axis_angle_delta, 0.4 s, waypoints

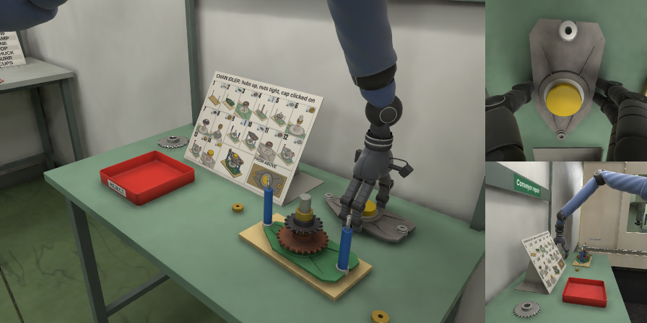R 371 -958 21, -1 1 -100, -73 68 1, 107, tips 0 -68 177, 15 61 179, -15 61 179. Base. Camera -477 -731 562, 90 8 -44, 9 -100 0

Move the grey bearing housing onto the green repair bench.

position: -0.1 0.1 -0.3; rotation: -0.40 -0.91 -0.10 0.3; gripper: 15.2; thumb: 0.0 -2.4 -0.1; index: 0.0 2.3 0.1; middle: 0.0 2.3 0.1
base: 0.0 0.0 0.0
